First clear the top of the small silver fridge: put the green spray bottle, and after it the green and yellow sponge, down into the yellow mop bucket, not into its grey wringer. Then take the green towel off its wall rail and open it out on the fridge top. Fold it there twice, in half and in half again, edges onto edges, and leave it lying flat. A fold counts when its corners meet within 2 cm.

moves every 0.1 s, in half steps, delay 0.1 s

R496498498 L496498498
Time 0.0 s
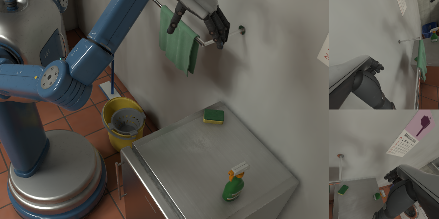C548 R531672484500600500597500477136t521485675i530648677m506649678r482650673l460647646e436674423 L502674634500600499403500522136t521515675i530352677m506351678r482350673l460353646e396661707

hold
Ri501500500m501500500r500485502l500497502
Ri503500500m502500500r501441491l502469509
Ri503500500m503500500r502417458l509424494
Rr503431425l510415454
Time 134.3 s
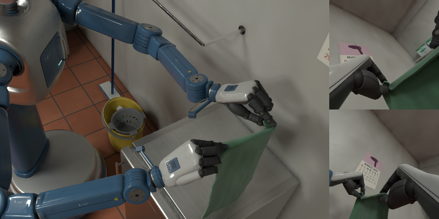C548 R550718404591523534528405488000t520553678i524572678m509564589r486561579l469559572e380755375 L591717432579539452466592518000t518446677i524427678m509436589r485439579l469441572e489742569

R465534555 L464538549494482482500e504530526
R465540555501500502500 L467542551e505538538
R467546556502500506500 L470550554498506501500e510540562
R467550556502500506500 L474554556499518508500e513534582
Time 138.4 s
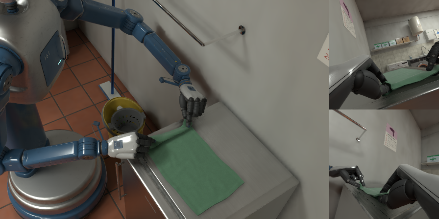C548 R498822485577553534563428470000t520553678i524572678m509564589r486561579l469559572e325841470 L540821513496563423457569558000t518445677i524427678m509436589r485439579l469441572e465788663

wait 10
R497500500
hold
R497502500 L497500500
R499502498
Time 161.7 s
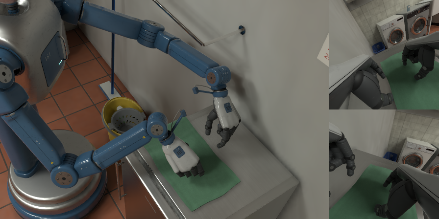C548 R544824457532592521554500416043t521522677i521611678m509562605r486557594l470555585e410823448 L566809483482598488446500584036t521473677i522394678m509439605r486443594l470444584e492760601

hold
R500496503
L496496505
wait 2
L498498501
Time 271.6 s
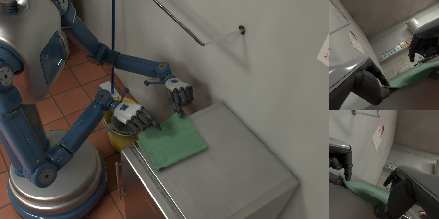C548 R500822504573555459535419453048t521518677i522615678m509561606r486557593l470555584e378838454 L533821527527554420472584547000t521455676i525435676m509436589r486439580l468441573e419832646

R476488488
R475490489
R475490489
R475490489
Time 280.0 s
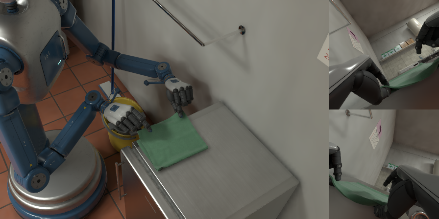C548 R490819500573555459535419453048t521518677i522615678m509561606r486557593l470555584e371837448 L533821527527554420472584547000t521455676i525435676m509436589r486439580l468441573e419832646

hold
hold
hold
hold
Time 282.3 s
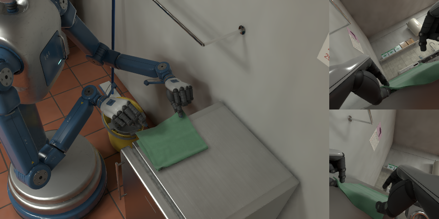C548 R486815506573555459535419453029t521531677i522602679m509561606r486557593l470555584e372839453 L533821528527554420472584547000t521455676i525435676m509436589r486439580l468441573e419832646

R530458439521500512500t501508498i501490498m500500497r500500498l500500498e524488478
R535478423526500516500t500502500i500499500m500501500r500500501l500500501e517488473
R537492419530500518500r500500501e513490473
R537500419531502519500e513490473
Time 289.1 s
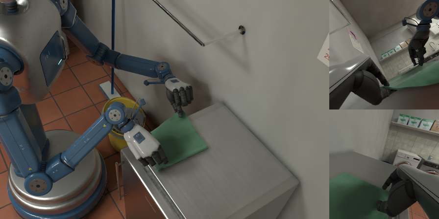C548 R508820465542591504553479418026t521534677i522599678m509562605r486557594l469555585e381833444 L533821527527554420472583547000t520455676i525435676m509436589r486439580l468441573e419832646

hold
hold
hold
hold
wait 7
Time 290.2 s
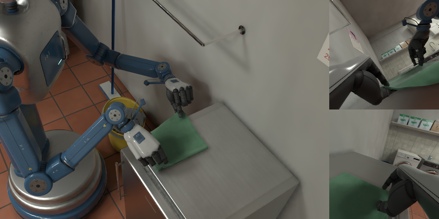C548 R508820465542591504553479418026t521534677i522599678m509562605r486557594l469555585e381833444 L533821527527554420472583547000t520455676i525434676m509436589r486439580l468441573e419832646

hold
hold
hold
hold
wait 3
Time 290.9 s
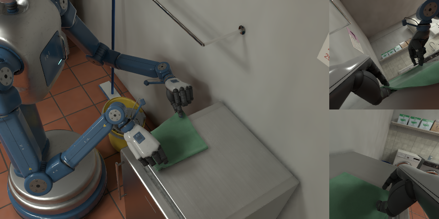C548 R508820465542591504553479418026t521534677i522599678m509562605r486557594l469555585e381833444 L533821527527554420472583547000t520455676i525434676m509436589r486439580l468441573e419832646

hold
hold
hold
hold
hold
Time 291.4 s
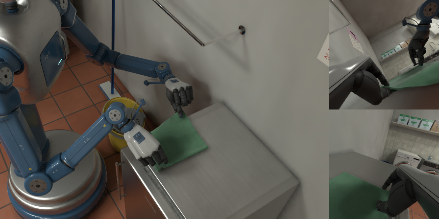C548 R508820465542591504553479418026t521534677i522599678m509562605r486557594l469555585e381833444 L533821527527554420472583547000t520455676i525434676m509436589r486439580l468441573e419832646

hold
hold
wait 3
R497502500
R497506500
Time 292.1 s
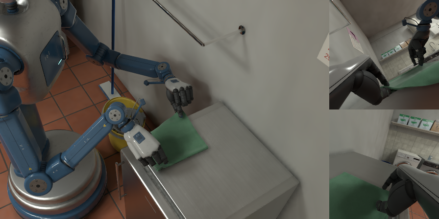C548 R508820465542591504553479418026t521534677i522599678m509562605r486557594l469555585e381833444 L533821527527554420472583547000t520455676i525434676m509436589r486439580l468441573e419832646

R497508500
R498504501
R498502501
R500502500
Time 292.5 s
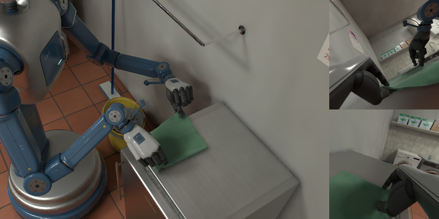C548 R508822465542591504553479418026t521534677i522599678m509562605r486557594l469555585e380834444 L533821527527554420472583547000t520455676i525434676m509436589r486439580l468441573e419832646

R502504496
R506504495
R511502492t500499500
R515502489
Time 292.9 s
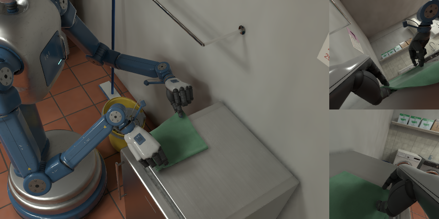C548 R509822464542591504553479418025t521534677i522599678m509562605r486557594l469555585e380834444 L533821527527554420472583547000t520455676i525434676m509436589r486439580l468441573e419832646

R516502488
R517502490
R516500491
R513500491
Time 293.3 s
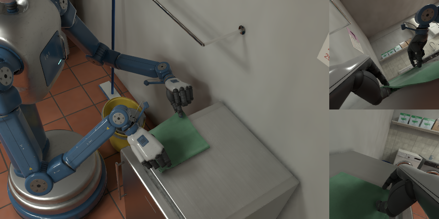C548 R512823462541591504553480418026t522534677i522599678m509562605r486557594l469555585e383833444 L533821527527554420472583547000t520455676i525434676m509436589r486439580l468441573e419832646

hold
hold
Rt499500500
hold
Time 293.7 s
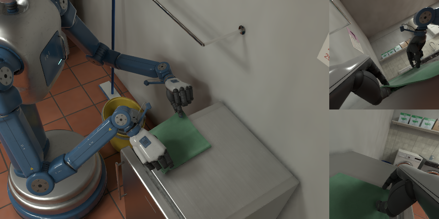C548 R514822461541591504553480418026t522533677i522599678m509562605r486557594l469555585e384832444 L533821527527554420472583547000t520455676i525434676m509436589r486439580l468441573e419832646

hold
hold
hold
hold
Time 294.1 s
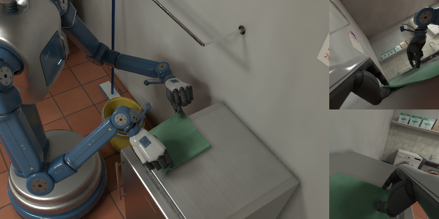C548 R514822461542591504553479418026t522533677i522599678m509562605r486557594l469555585e384832444 L533821527527554420472583547000t520455676i525434676m509436589r486439580l468441573e419832646

Rt498500500
hold
hold
hold
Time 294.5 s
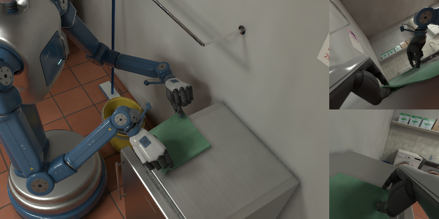C548 R514822461542591504553479418026t522534677i522599678m509562605r486557594l469555585e384832444 L533821527527554420472583547000t520455676i525434676m509436589r486439580l468441573e419832646

hold
hold
hold
hold
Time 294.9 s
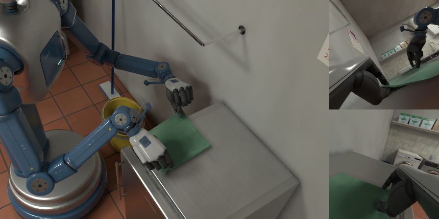C548 R514822461542591504553479418026t521534677i522599678m509562605r486557594l469555585e384832444 L533821527527554420472583547000t520455676i525434676m509436589r486439580l468441573e419832646

hold
Rt498501500
hold
hold
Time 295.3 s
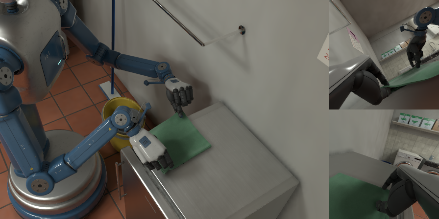C548 R514822461542591504553479418026t521534677i522599678m509562605r486557594l469555585e384832444 L533821527527554420472583547000t520454676i525434676m509436589r486439580l468441573e419832646

hold
hold
Rt499499500
hold
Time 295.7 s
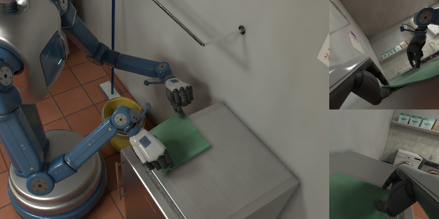C548 R514822461542591504553479418025t521535677i522599678m509562605r486557594l469555585e384833444 L533821527527554420472583547000t520454676i525434676m509436589r486439580l468441573e419832646

hold
hold
hold
hold
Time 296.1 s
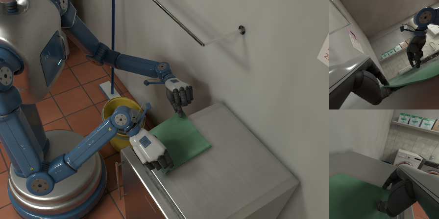C548 R514822461542591504553479418025t521534677i522599678m509562605r486557594l469555585e384833444 L533821527527554420472583547000t520454676i525434676m509436589r486439580l468441573e419832646

hold
Rt499499500
hold
hold
hold
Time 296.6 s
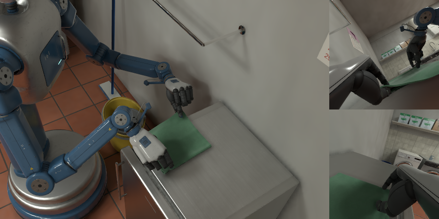C548 R514822461542591504553479418025t521534676i522599678m509562605r486557594l469555585e384833444 L533821527527554420472583547000t520454676i525434676m509436589r486439580l468441573e419832646

Rt499498500
hold
hold
hold
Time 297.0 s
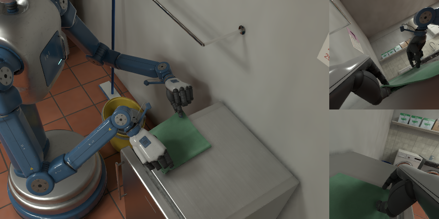C548 R514822461542591504553479418026t521534676i522599678m509562605r486557594l469555585e384832444 L533821527527554420472583547000t520454676i525434676m509436589r486439580l468441573e419832646

hold
hold
hold
hold
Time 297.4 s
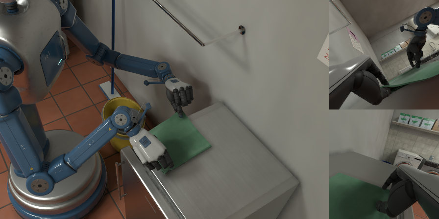C548 R514822461542591504553479418026t521534676i522599678m509562605r486557594l469555585e384832444 L533821527527554420472583547000t520454676i525434676m509436589r486439580l468441573e419832646

hold
hold
hold
hold
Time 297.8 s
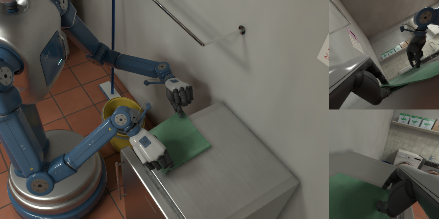C548 R514822461542591504553479418026t521534676i522599678m509562605r486557594l469555585e384832444 L533821527527554420472583547000t520454676i525434676m509436589r486439580l468441573e419832646

hold
hold
hold
Rt499499501
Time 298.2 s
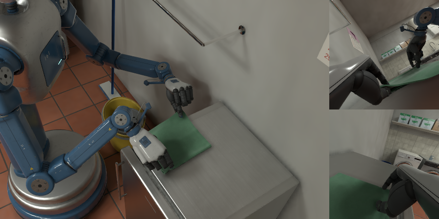C548 R514822461542591504553479418026t521534676i522599678m509562605r486557594l469555585e384832444 L533821527527554420472583547000t520454676i525434676m509436589r486439580l468441573e419832646

hold
hold
Rt499498500
R500502500
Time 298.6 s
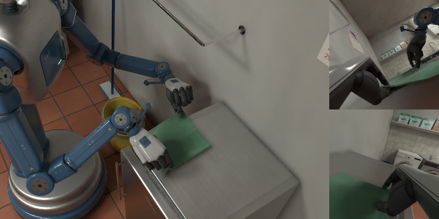C548 R514822461542591504553479418025t521534677i522599678m509562605r486557594l469555585e384832444 L533821527527554420472583547000t520454676i525434676m509436589r486439580l468441573e419832646

hold
hold
hold
hold
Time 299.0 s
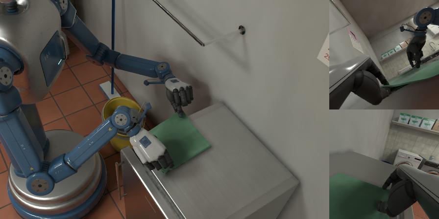C548 R514822461542591504553479418026t521534677i522599678m509562605r486557594l469555585e384832444 L533821527527554420472583547000t520454676i525434676m509436589r486439580l468441573e419832646

hold
hold
hold
hold
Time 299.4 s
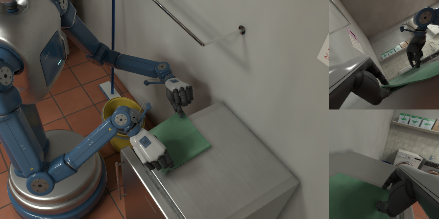C548 R514822461542591504553479418026t521534677i522599678m509562605r486557594l469555585e384832444 L533821527527554420472583547000t520454676i525434676m509436589r486439580l468441573e419832646

hold
hold
hold
hold
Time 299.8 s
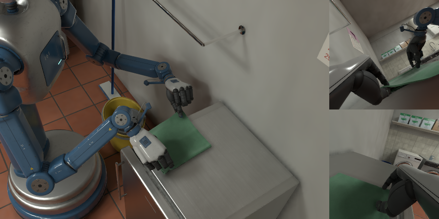C548 R514822461542591504553479418026t521534677i522599678m509562605r486557594l469555585e384832444 L533821527527554420472583547000t520454676i525434676m509436589r486439580l468441573e419832646

hold
hold
Rt500499500
hold
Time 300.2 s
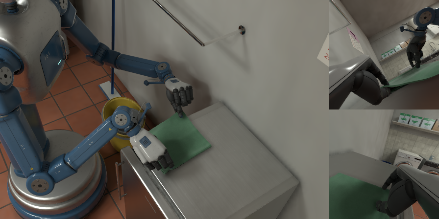C548 R514822461542591504553479418026t521534677i522599678m509562605r486557594l469555585e384832444 L533821527527554420472583547000t520454676i525434676m509436589r486439580l468441573e419832646

hold
hold
hold
hold
hold
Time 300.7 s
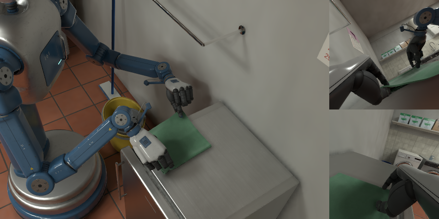C548 R514822461542591504553479418026t521534677i522599678m509562605r486557594l469555585e384832444 L533821527527554420472583547000t520454676i525434676m509436589r486439580l468441573e419832646

hold
hold
hold
hold
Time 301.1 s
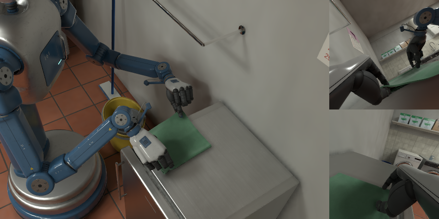C548 R514822461542591504553479418026t521534676i522599678m509562605r486557594l469555585e384832444 L533821527527554420472583547000t520454676i525434676m509436589r486439580l468441573e419832646

hold
hold
hold
hold
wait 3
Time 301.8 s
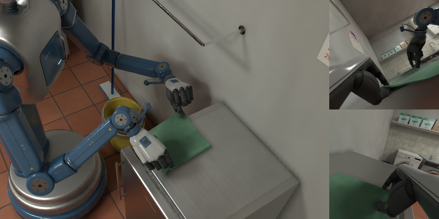C548 R514822461542591504553479418026t521534677i522599678m509562605r486557594l469555585e384832444 L533821527527554420472583547000t520454676i525434676m509436589r486439580l468441573e419832646

hold
hold
R497478502t500498501i500501500
R493456507499500498500t500494501i500504500
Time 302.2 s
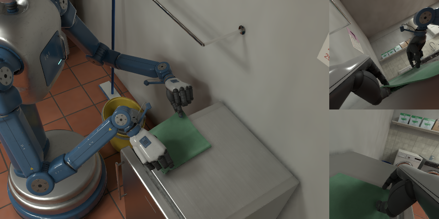C548 R514822461542591504553479418026t521534676i522599678m509562605r486557594l469555585e384832444 L533821527527554420472583547000t519454676i525434676m509436589r486439580l468441573e419832646

R487440519494500495500t500490501i500507500
R476444532488498494500t500494500
R464462553481498487500t500498499e497502502
R455480567473498483500
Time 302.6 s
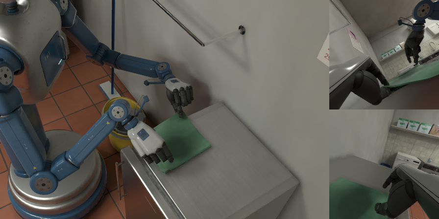C548 R512813465544590501553475419038t521525678i522606678m509562605r486557594l470555585e387832445 L533821527527554420472583547000t519454676i525434676m509436589r486439580l468441573e419832646

R451492575468498479500
R449494576468498479500
R449496576468496479500e469510508
R449498576468496479500e472508505
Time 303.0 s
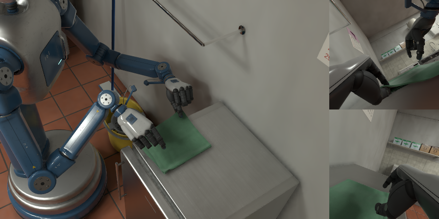C548 R504809478556581483548451427037t521526677i522607678m509562605r486557594l470555585e381834447 L533821527527554420472584547000t519454676i525434676m509436589r486439580l468441573e419832646

R449498573468496479500e477508506
R449502573469496481500e479510512
R451514575470496482500e478510514
R455528574473496483500e477510516
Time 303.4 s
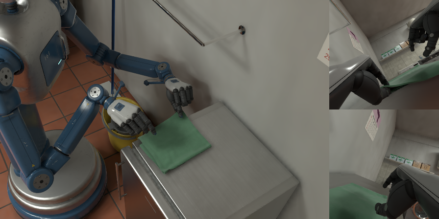C548 R494808492567566467541429442037t521526677i522607678m509562605r486557594l470555585e376836449 L533821527527554420472583547000t519454676i525434676m509436589r486439580l468441573e419832646

R464552563482498488500e475510516
R476570545493498493500e475510516
R489574525499498498500e479506508
R500566510e484502502
